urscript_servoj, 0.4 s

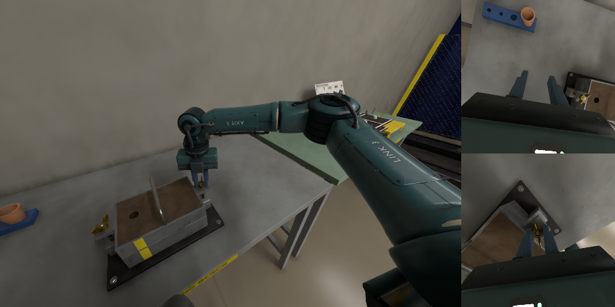R joints 102 17 -102 84 -77 83 76, 491 -38 124, 0 1 -100, -20 -98 -1, 20. L joints 91 89 -65 120 -96 95 47, 402 423 244, 42 12 -90, 29 -96 1, 41. Torso joints 379. Base. Camera 115 -25 477, 80 -24 -55, -28 -96 0
servoj([1.7824, 0.2979, -1.7794, 1.4606, -1.3459, 1.4454, 1.3321]) # right
rq_move(208) # right
servoj([1.5922, 1.5468, -1.1390, 2.1029, -1.6769, 1.6513, 0.8189]) # left
rq_move(161) # left
set_torso([0.379])
set_base([0.000, 0.000, 0.0000])

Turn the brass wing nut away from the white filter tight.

servoj([1.7815, 0.2953, -1.7833, 1.4623, -1.3470, 1.4481, 1.3353]) # right
rq_move(116) # right
set_base([0.000, 0.000, -0.0004])
